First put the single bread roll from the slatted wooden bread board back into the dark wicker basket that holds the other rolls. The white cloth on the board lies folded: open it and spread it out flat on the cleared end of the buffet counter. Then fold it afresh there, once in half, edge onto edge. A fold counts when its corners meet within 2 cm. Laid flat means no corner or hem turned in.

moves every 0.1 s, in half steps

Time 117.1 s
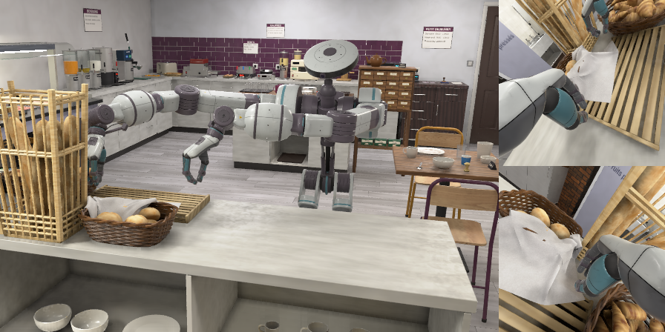C516 R356638692500600500485500401018t522538653i530577654m506577655e429577803 L451635692501600500583499556006t522454652i530429653m506427654e587587705

R470544533i500499500 L411558523499512503500t499505501e423530548
R480556522t500505499i500497499m500497499 L422564519m500497501e428538548
R488552513t500502500i500500501m499500500 L441554517499502503500e444532540
R495536507500498500500t500503500i500499500m500499500 L461538511t500501501i500499500
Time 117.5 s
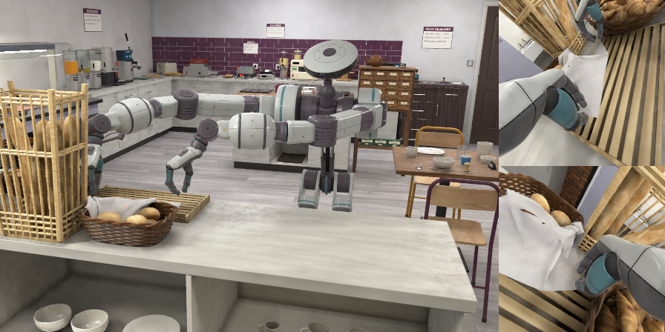C516 R351648697500600500485500401012t522541653i530574654m506574654e428582805 L435648696501600501586499551013t521459653i530426654m506425654e572594716

R499516503t500499500i500501500m500501500 L482518505
R503504501500500500500 L495506503
R502498499i500501500
hold
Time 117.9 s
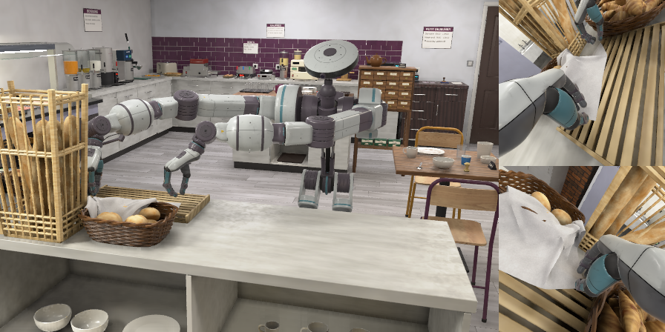C516 R351650698500600500485500401014t522541653i530575654m506575654e428583805 L432650697500600500586500551014t521459654i530425654m506425654e570595718

hold
hold
R497512499t500503500i500498500m500497500 L495514498500504500500t500496500i500503500m500503500
R496524500t500504500i500496500m500496500 L489526497500508500500t501496499i500501500m500501500
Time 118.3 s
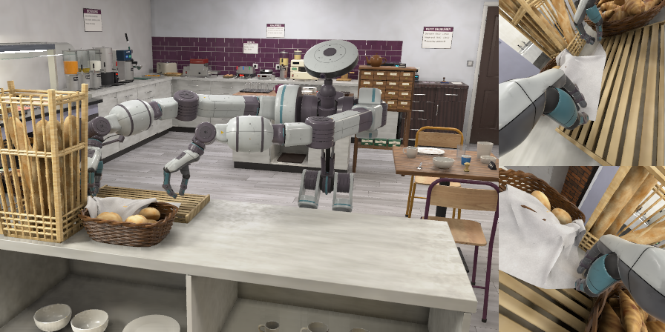C516 R351652698500600500485500401012t522542653i530574654m506574654e428584804 L431652697500600500587500549011t521457654i530426654m506426654e569596718

R493534499 L485536497500508500500t501487496i500507498m500504499
R490536498t500501500i500499500m499500500 L483536497500508500500t500498500i500502500m500502500
R495530498t500504499i500498499m500499499 L485532497500508500500t500497499i500502499
R496522500t500501500i500499500m500499500 L489524497500508500500t501491497i500506498m500503499
